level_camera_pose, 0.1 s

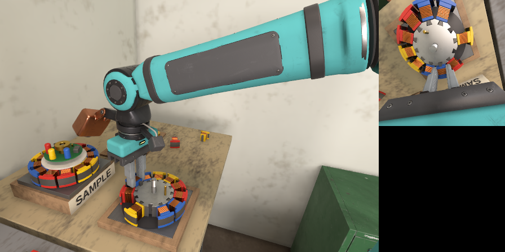R -108 343 429, 0 100 0, -54 0 -84, 20. Base. Camera 408, 3 42 91, 100 -6 0
R473586357500600500446500416020 B500500500

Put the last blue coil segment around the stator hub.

R473586357500600500446500416034
